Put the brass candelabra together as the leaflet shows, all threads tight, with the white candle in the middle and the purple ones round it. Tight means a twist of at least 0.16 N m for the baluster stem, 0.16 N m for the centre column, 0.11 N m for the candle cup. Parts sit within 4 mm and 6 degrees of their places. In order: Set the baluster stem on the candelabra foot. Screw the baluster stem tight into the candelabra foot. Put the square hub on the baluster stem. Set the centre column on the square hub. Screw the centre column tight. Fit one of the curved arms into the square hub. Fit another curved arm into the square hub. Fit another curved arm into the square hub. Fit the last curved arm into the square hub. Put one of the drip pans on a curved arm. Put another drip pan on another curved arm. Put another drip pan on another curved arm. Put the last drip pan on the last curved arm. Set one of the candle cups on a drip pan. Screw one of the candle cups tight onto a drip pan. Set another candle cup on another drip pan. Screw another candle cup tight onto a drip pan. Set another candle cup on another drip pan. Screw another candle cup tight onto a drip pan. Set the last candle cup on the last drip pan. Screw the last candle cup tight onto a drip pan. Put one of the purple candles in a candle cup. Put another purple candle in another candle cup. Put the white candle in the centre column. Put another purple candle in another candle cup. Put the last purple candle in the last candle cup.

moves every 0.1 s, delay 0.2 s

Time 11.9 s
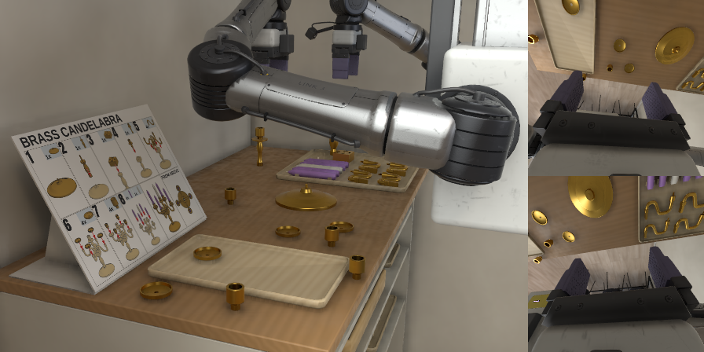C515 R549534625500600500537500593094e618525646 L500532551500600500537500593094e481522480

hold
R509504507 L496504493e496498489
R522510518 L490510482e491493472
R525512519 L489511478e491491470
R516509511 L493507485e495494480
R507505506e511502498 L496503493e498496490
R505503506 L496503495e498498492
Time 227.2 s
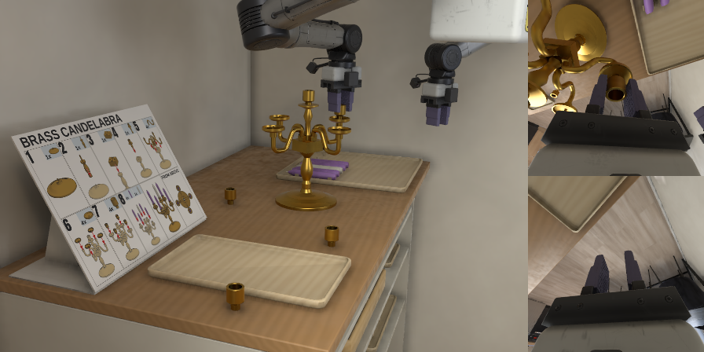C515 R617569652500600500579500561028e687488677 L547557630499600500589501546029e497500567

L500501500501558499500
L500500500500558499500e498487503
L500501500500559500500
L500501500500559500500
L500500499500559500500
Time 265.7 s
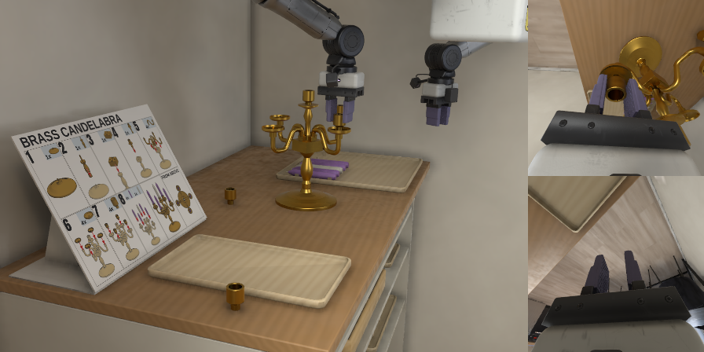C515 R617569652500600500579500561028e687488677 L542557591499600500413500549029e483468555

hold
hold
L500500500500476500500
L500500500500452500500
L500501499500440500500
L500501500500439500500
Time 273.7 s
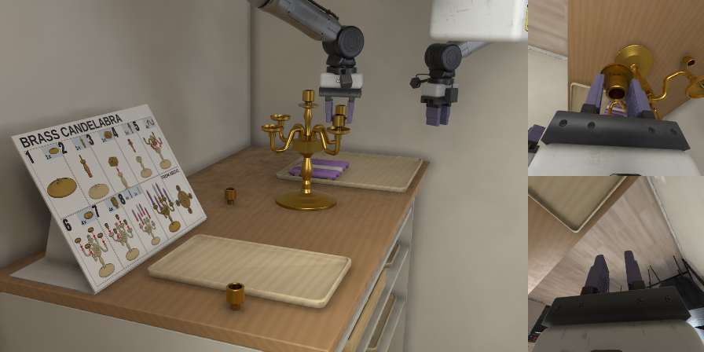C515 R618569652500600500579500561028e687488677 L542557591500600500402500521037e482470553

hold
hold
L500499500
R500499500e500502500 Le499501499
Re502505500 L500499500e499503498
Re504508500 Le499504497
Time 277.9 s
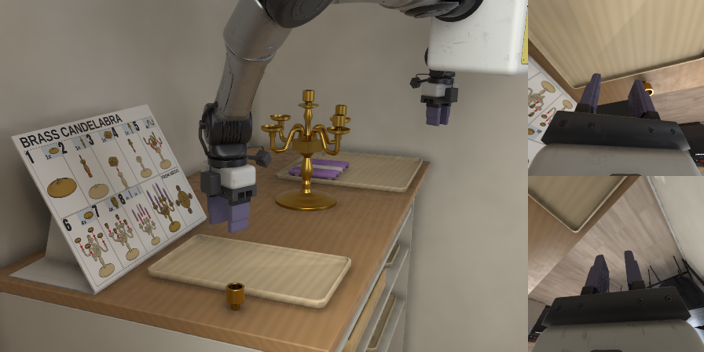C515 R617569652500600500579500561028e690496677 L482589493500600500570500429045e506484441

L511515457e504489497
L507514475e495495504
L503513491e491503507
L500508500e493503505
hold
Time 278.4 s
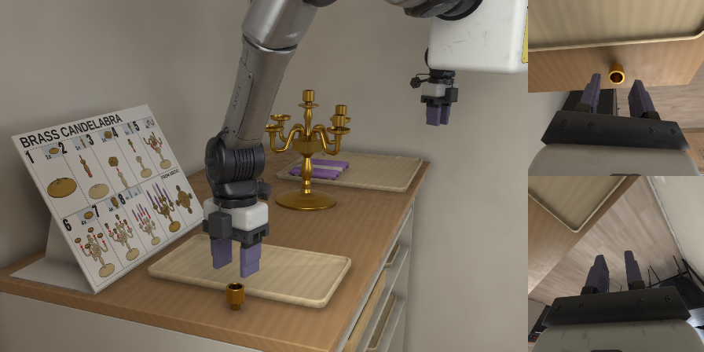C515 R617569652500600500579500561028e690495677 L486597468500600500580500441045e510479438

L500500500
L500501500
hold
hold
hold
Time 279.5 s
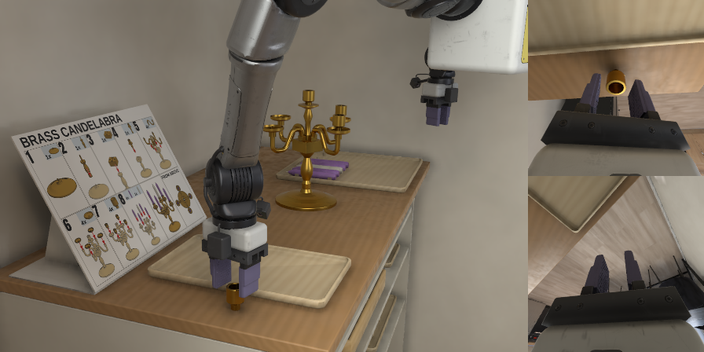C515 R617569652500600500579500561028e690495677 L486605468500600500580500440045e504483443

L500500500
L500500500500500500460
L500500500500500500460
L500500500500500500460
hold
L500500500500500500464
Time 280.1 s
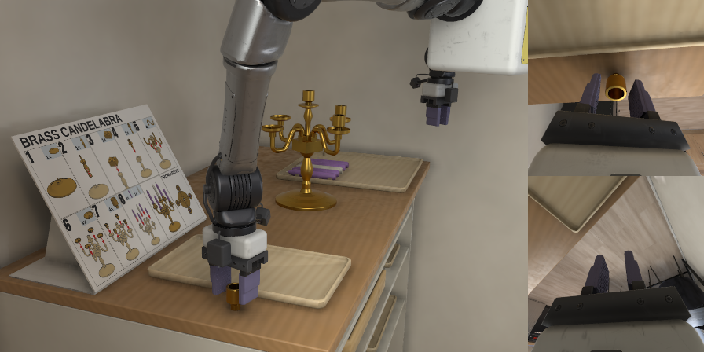C515 R617569652500600500579500561028e690495677 L486607468500600500580500440045e502484445

hold
hold
hold
L500484503500498500500
L501468510500495500500
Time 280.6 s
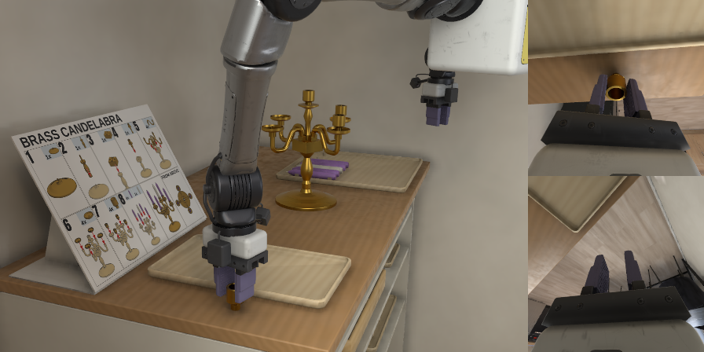C515 R617569652500600500579500561028e690495677 L486607467500600500580500440029e502484445

L504464527500485500500
L506470546500474500500
L507477558500465500500
L508482559500460500500
L508484558500457500500
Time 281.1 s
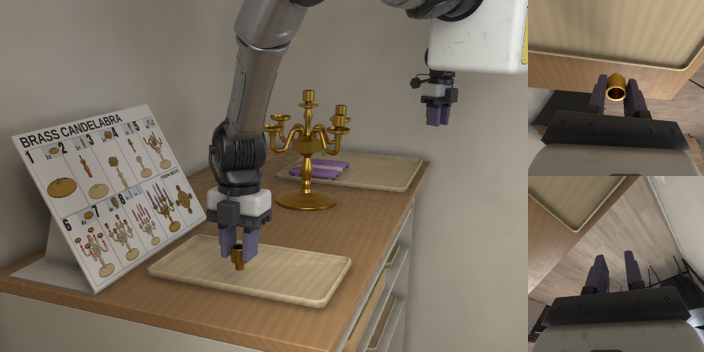C515 R617569652500600500579500561028e690495677 L488593481500600499593500464029e508479440

L508484559500456500500
L508483560500456500500
L508482560501456500500
L507480559501456500500
L508479558500456499500
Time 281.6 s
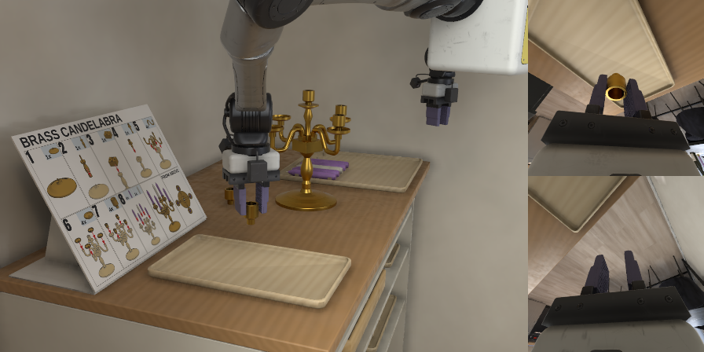C515 R617569652500600500579500561028e690495677 L492584512500600499592500539029e499485448

L508477558500456499500
L508476558500456500500e473506543
L507474558500456500500e475505547
L506472557500456500500e478504548
L508472555500456500500e481504548
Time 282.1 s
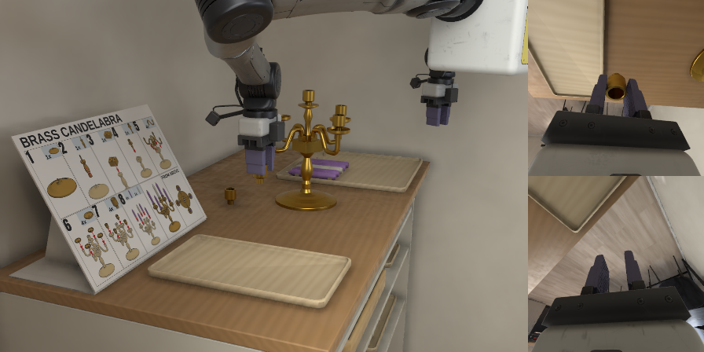C515 R618569652500600500579500561028e690496677 L496573542500600500537500593029e485491467

L508472555501456500500e483499550
L507470555501456500500
L507469555500459500500
L507470556500466500500
L507472556500475500500
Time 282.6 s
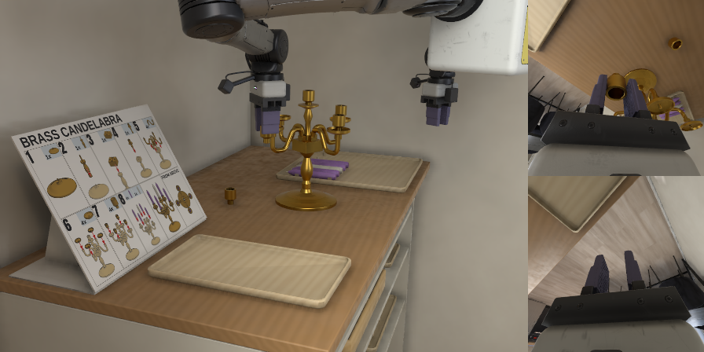C515 R617569652500600500579500561028e690496677 L499557571500600500460500592029e475492493

L507484550500486500500
L506499540
L504511522501499500500
L501514508
L499510500
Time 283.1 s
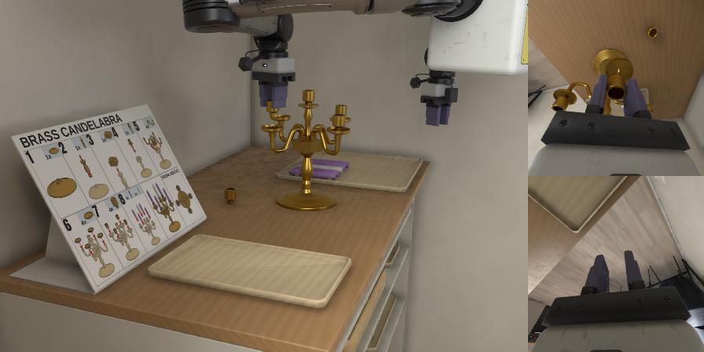C515 R617569652500600500579500561028e690496677 L503550596501600500434501575029e473491519

hold
hold
hold
hold
L499503500e500497502
L499505501
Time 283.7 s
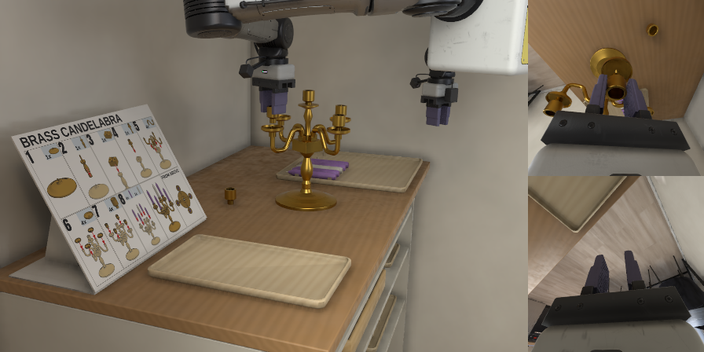C515 R617569652500600500579500561028e690496677 L503553597500600501434500575029e474494521

L499505501
L500504500
L500504499
L500503500
hold
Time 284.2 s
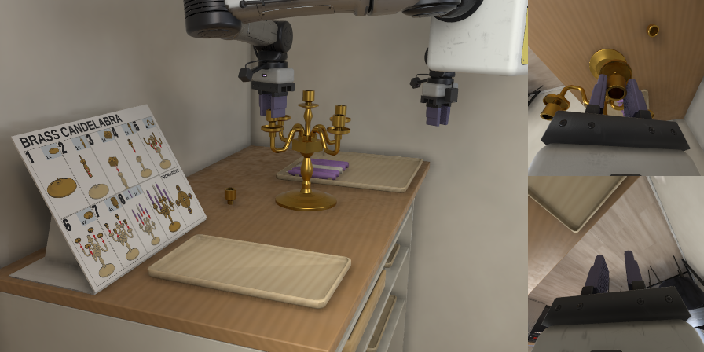C515 R617569652500600500579500561028e690496677 L502555597500600501434500575029e474493522

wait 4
L500501500
L500502500
hold
hold
L500502500500524501500
L500502500500548501500
L500502499500559501500e500496502
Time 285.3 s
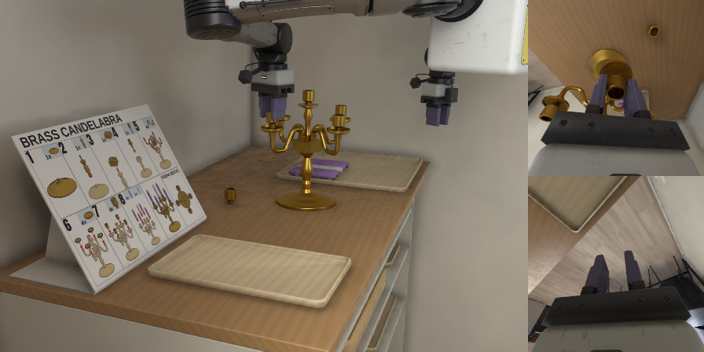C515 R617569652500600500579500561028e690496677 L502556597501600501434500575029e474494522

L501502499499560500500
L501501499499560500500e500494504
L501502499499561500500
L500502499499561500500
L500502499499561501500e500493504
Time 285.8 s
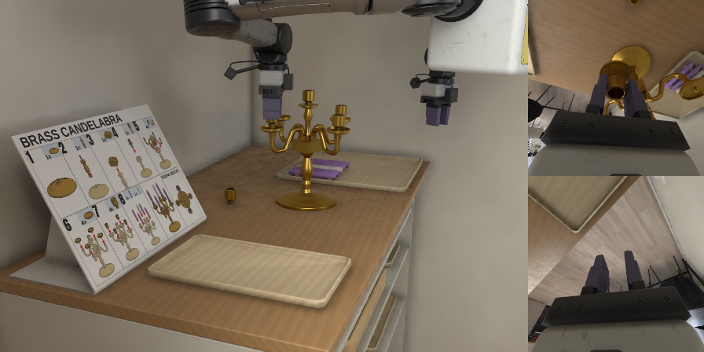C515 R617569652500600500579500561028e690496677 L502556597500600501525499597029e474492522

L500502500499560501500
L500502500499560501500
L500502499499560501500
L501502499499560501500e500496503
L501502500500560501500
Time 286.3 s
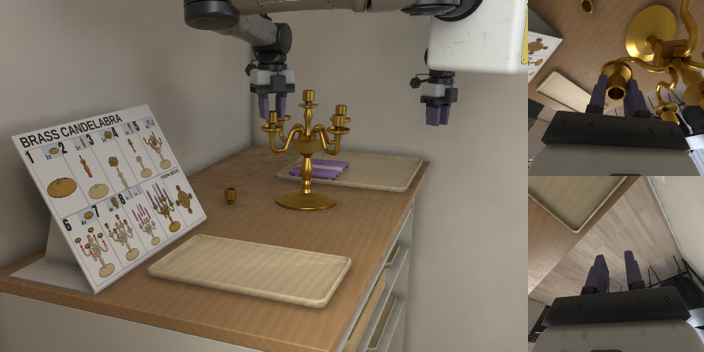C515 R617569652500600500579500561028e690495677 L502556597501600500597499524029e474489523

L501502500500561500500e500494503
L501502500500561500500
L501502500499560500500
L501502500499560500500e500494503
L501502500499560500500
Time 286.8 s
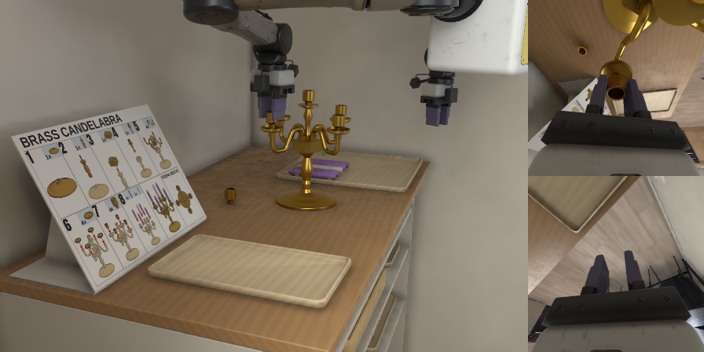C515 R617569652500600500579500561028e690496677 L502556597500600500567500426029e474487524

L501502500499560500500
L501502500499561500500
L501502500499561500500e500497502
L501502499499560500500
L501502499499560501500e500494503
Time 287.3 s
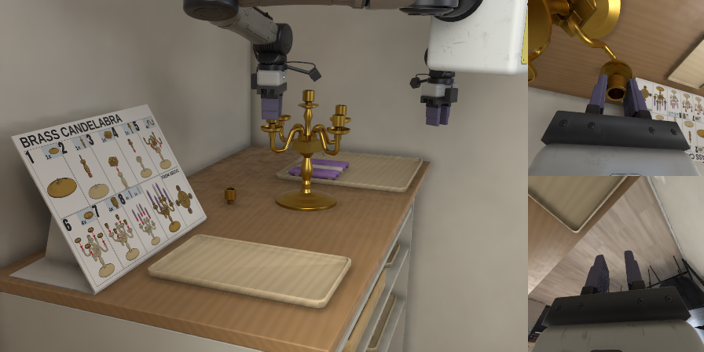C515 R617569652500600500579500561028e690495677 L502556597500600501466500406029e474485524

L501502499499560501500
L501502499499560501500
L501502499499556501515e500497503
L501502499499537501508
hold
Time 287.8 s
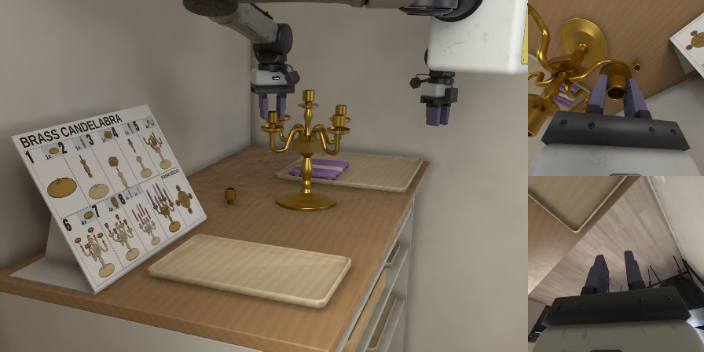C515 R617569652500600500579500561028e690496677 L502556597500600501401500485029e474483525

hold
L500502500500500500500
L499500500500500500500
hold
hold
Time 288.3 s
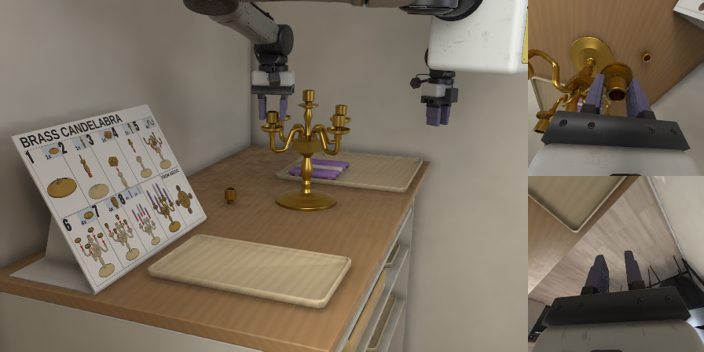C515 R618569652500600500579500561028e690495677 L502557597500600501402500518037e474483526

hold
L500499500500476500500
L500499500500453500500e500502501
L500499500500443500500
L500499501500442500500
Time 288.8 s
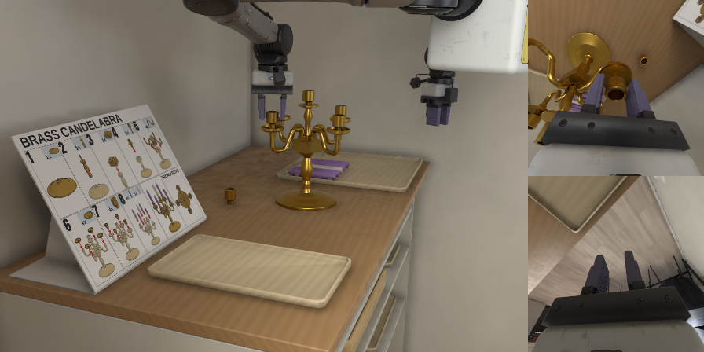C515 R617569652500600500579500561028e690495677 L502556597500600500400500496037e474483525

L500500500500441500500e500503500
L500500500500441500500
L500500500500442500500
L500500500500442500500e500504499
L500500500500441500500
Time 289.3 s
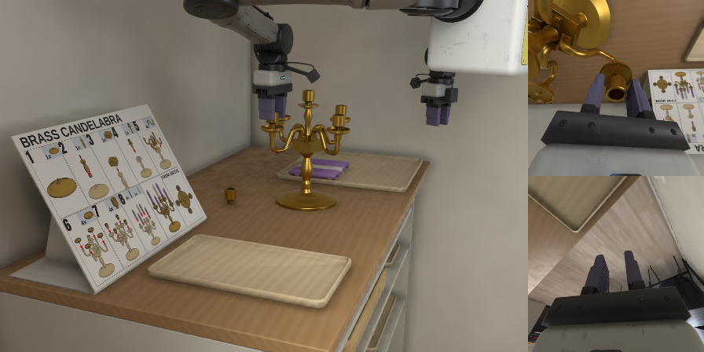C515 R617569652500600500579500561028e690496677 L502556597500600500454500411037e474484525

L500500500500442500500e500501500
L500501500500441500500
L500500500500441500500
L500500500500442500500
L500500500500442500500e500503499
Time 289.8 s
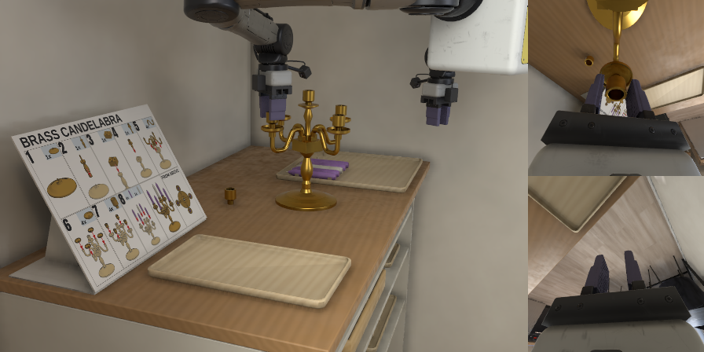C515 R617569652500600500579500561028e690495677 L502556597500600500554500416037e474486524

L500500500500442500500
L500500500500442500500
L501500500500441500500e500504499
L501500500500441500500
L500500500500441500500
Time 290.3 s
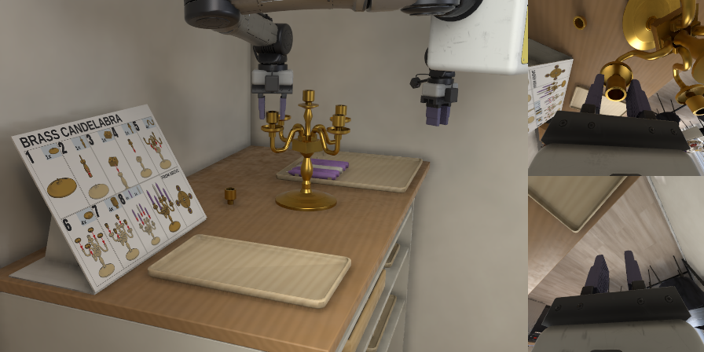C515 R617569652500600500579500561028e690495677 L502556597500600499600500505037e474489524

L500500500500441500500e500504498
L500500500500442500500
L500500500501442500500
L500501500500442500500e500504498
L500500500500441500500
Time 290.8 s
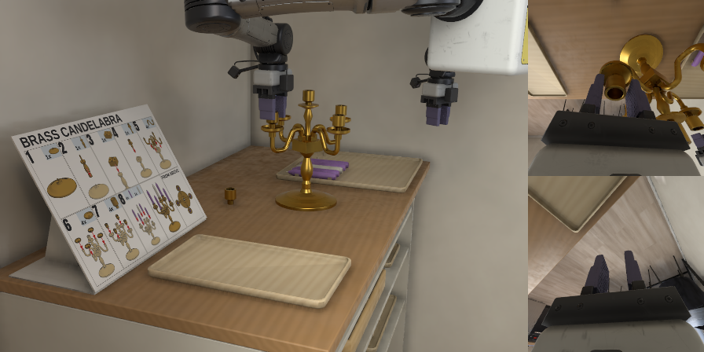C515 R617569652500600500579500561028e690495677 L502556597500600500545500589037e474491523

L500499501500441500500
L500500500500446500487e500504498
L500501499500465500500
hold
hold
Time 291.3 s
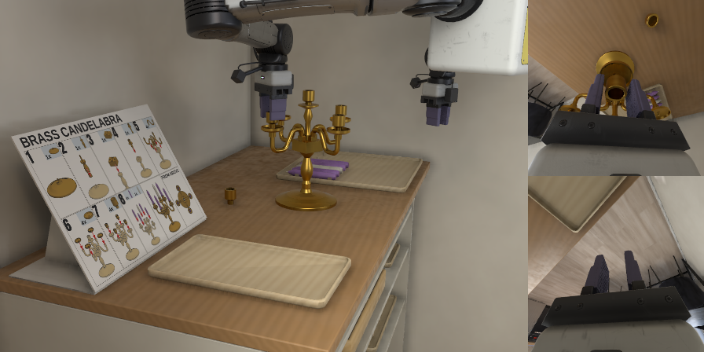C515 R617569652500600500579500561028e690496677 L502556597500600500449500586037e474494522

L500499500500500500500
hold
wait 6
L500499500500524500500
L500499500500547500500
L500499500500557499500e499493500
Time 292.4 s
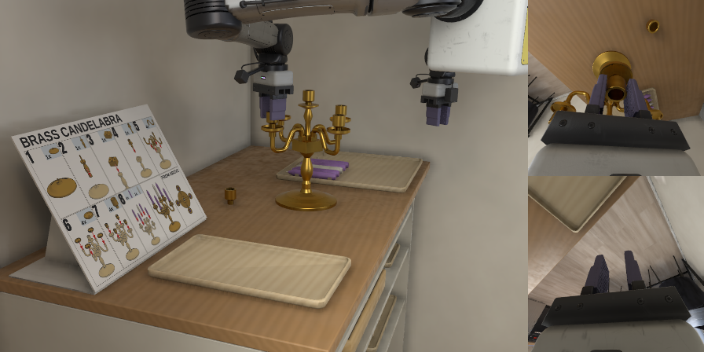C515 R617569652500600500579500561028e690496677 L502556597500600500447500585029e474494522

L500499500500558499500
L500499500500559500500
L500500500500559500500e499494500
L499500500500559500500
L499500500500558500500
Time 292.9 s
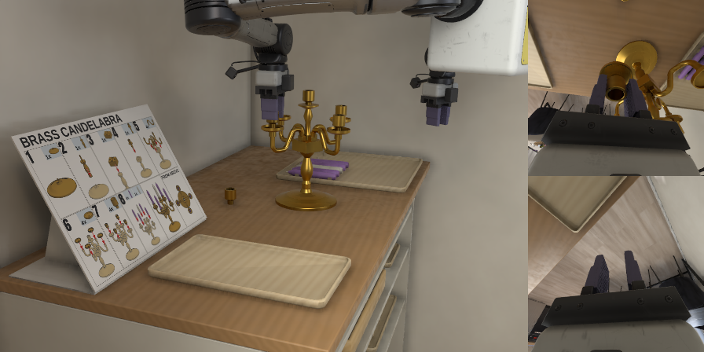C515 R617569652500600500579500561028e690496677 L502556597500600500545500589029e474492522

L500499499499558501500e500494503
L500500499499558501500
L500500500499559501500
L499500499500559500500e500496501
L500500500500558500500
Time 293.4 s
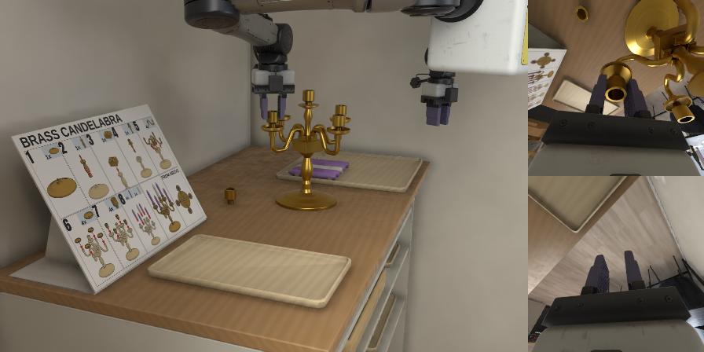C515 R617569652500600500579500561028e690496677 L502556597500600500600500505029e474489523

L500500500500558501500
L500499500500559501500e500492503
L500500500499559501500
L500500500499559501500
L500500500500558500500
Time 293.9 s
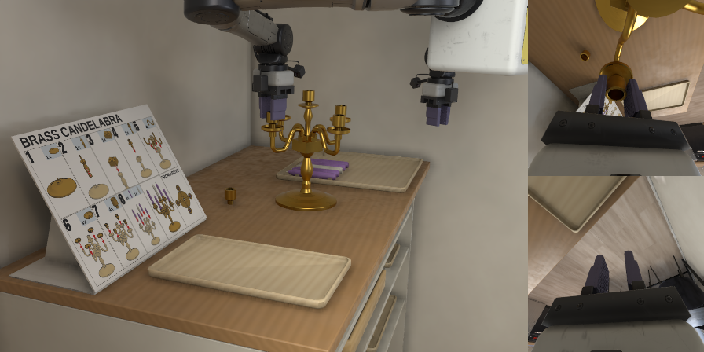C515 R618569652500600500579500561028e690496677 L502556597500600500554500416029e474487524

L500500500500558500500
L500500500500558500500e500493502
L500500500499559500500
L500500500499559500500
L500500499500559500500
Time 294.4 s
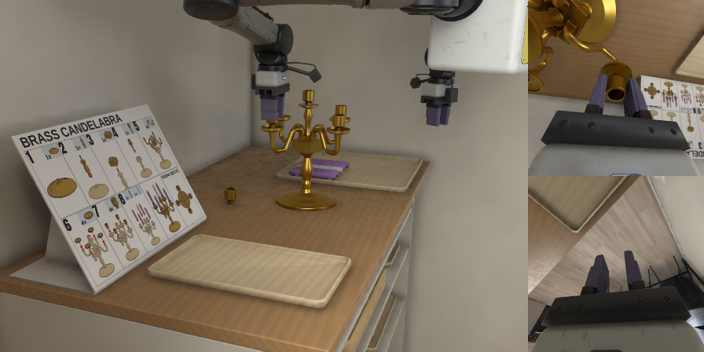C515 R617569652500600500579500561028e690495677 L502556597500600501454500411029e474485525

L500500499500558501500e500496502
L500500499500558501500
L500500500499555501514
L500500500499535500507
hold
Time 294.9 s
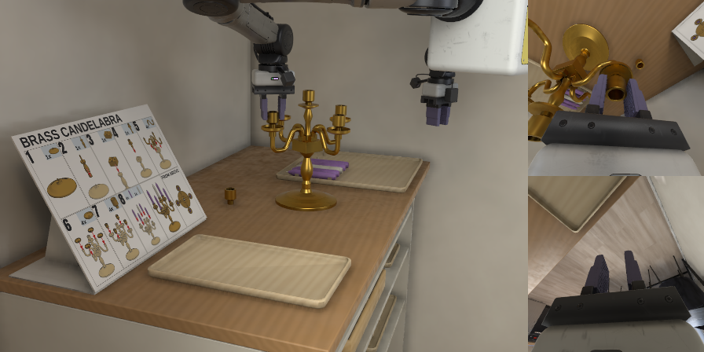C515 R617569652500600500579500561028e690496677 L502556597500600501400500496029e474483525

L499500500500502500500
hold
hold
hold
hold
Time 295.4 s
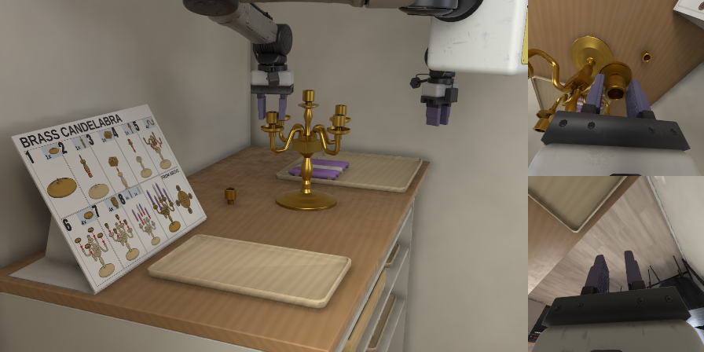C515 R617569652500600500579500561028e690496677 L502556597500600501402500518036e474483525

hold
hold
L501500500
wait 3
L500501500500477500500e501498502
L500501500500453500500
L500500500500442500500
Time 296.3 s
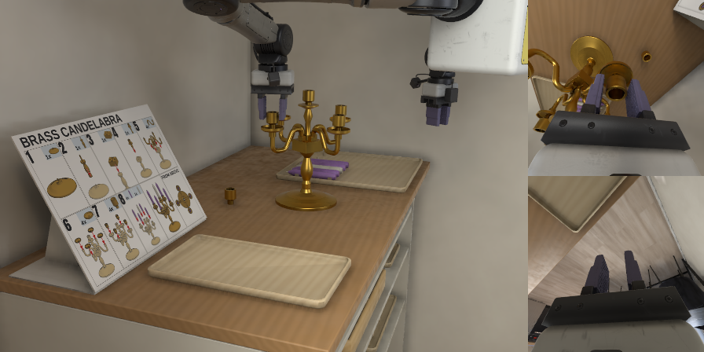C515 R617569652500600500579500561028e690496677 L502557597500600501401500515036e474483525

L500500499500442500500
L500500500500441500500e500503500
L500499500500441500500
L500499500500442500500
L500500500500442500500e500502500
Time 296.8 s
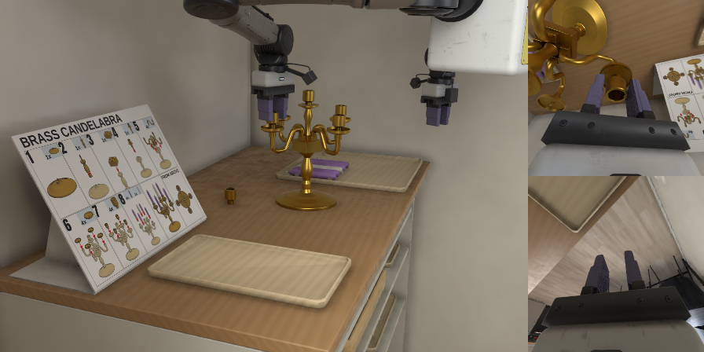C515 R617569652500600500579500561028e690496677 L502557597500600500436500423036e474484525

L500501500500442500500
L500500501500442500500
L500500500500441500500
L500500500500441500500e500504499
L500500500500441499500
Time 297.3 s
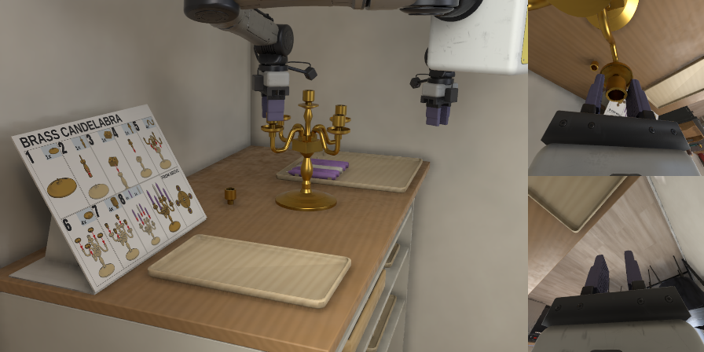C515 R617569652500600500579500561028e690495677 L502557597499600500535500406036e474486524

L500500500500441500500e500501500
L500500499500441500500
L500500500500442500500
L500500500500442499500
L500500500500442500500e500505498
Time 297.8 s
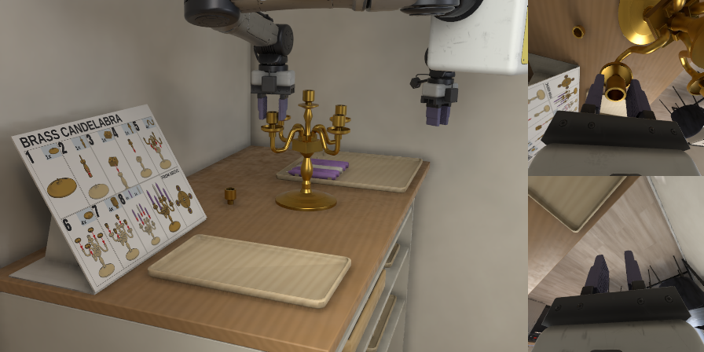C515 R617569652500600500579500561028e690496677 L502557597500600500599500485036e474488524

L500500500500441500500
L500500500500441500500e500502499
L500500500500442500500
L500500500500442500500
L500501500500442500500e500504498
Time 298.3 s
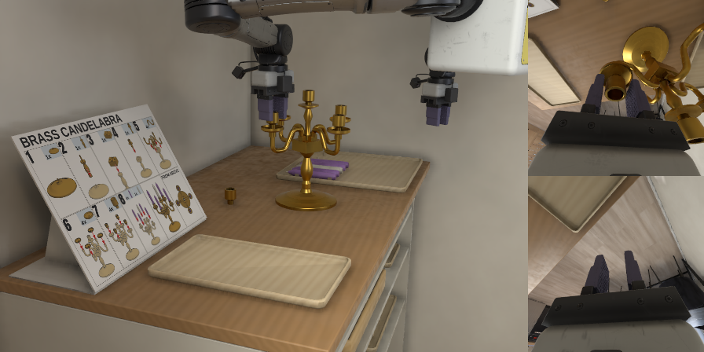C515 R617569652500600500579500561028e690496677 L502557597500600500562500578036e474491523

L500500500500441500500
L499499500500441500500
L500500500500445500488
L500500500500466500500
L500500500500487500500
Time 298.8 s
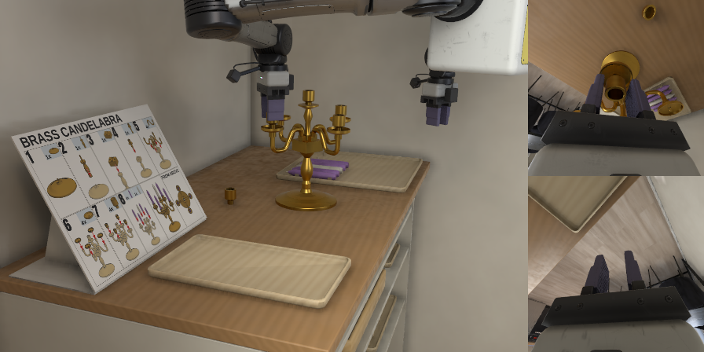C515 R617569652500600500579500561028e690496677 L502557597500600500463500593036e474494522

L500500500
hold
hold
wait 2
L500500500500523500500e499494500
L500500500500547500500
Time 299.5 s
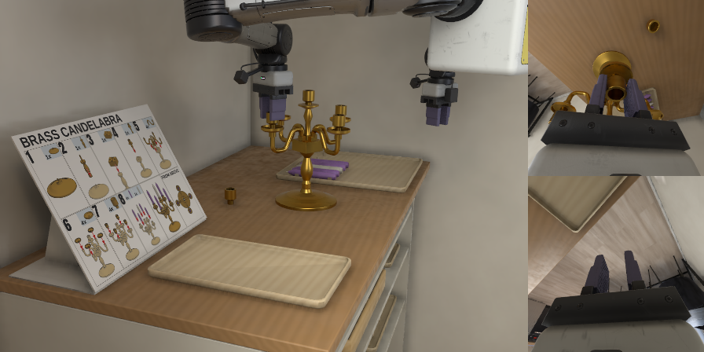C515 R617569652500600500579500561028e690496677 L502557597500600500445500583029e474495522

L500501500500557500500
L500501500500558500500e500495503
L500501500500559500500
L501500500499559500500
L501501500499558500500e500495504
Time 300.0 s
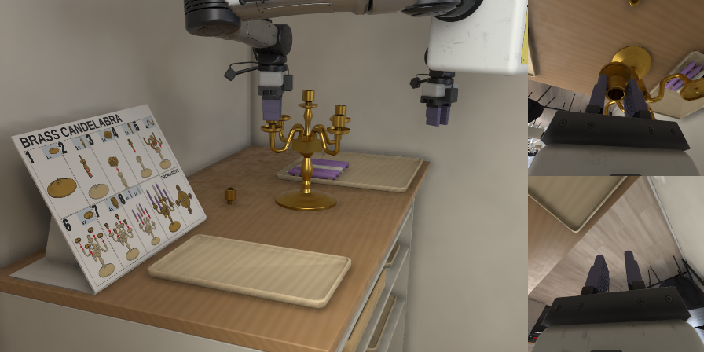C515 R617569652500600500579500561028e690496677 L502557597500600501525499597029e474492522

L500501500499559500500
L500501500500559500500
L500501500500558501500e500495503
L500501500500558501500
L501501500500559501500
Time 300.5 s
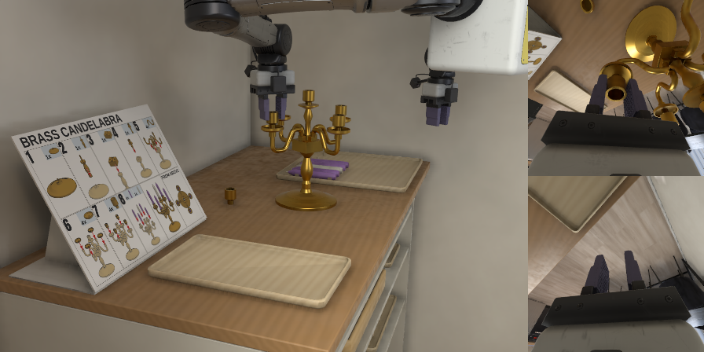C515 R617569652500600500579500561028e690495677 L502557597501600500597499526029e474490523

L501501500500558500500e500495502
L500501500500559500500
L500501500500558500500
L501500500500559501500e500496502
L501500500499559501500
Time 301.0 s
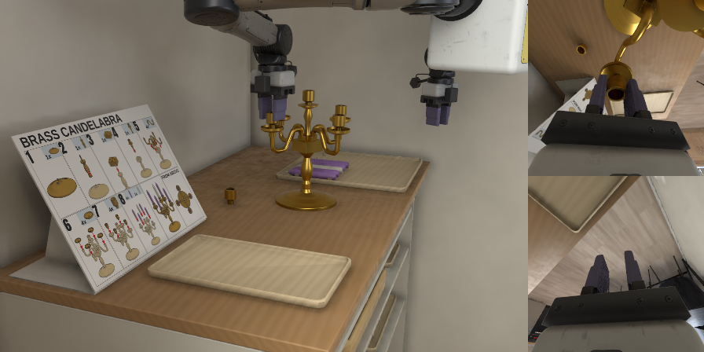C515 R617569652500600500579500561028e690495677 L502557597500600500570500429029e474488524

L501501500499559500500e500495503
L500501500499558500500
L500501500500559500500e500493502
L501501500500559500500
L501501500500559500500
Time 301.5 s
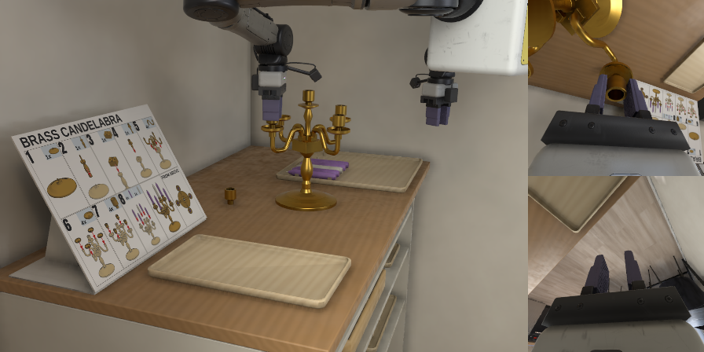C515 R617569652500600500579500561028e690496677 L502557597500600500473500404029e474486525

L501501500499558500500
L500501500499558501500e500495503
L500501500500559501500
L500501500500554500514
L500501500500535500508
